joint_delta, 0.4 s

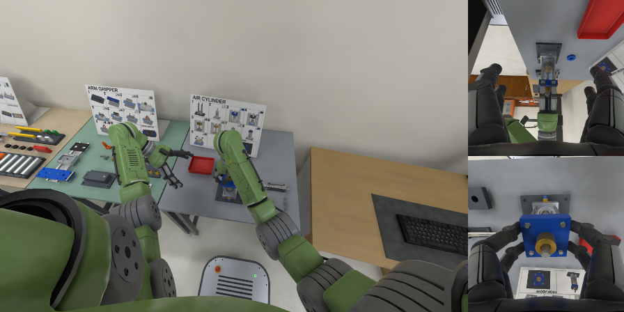R joints -37 9 36 68 119 149 66, 459 82 153, 0 0 -100, 0 100 0, 62, tips 18 -39 146, 18 39 146, -18 39 146, -18 -39 147. L joints 34 -12 81 31 142 165 -96, 449 281 201, 0 -65 -76, 100 0 0, 126, tips 18 74 147, 18 -74 147, -18 -74 147, -18 74 147. Torso joints 809. Base. Camera 106 13 826, 58 8 -81, 14 -99 0

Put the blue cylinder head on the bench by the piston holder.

R500497510497492511492485t500516497i500475495m500474494r500526495 L500500500500500500500500 B500500500
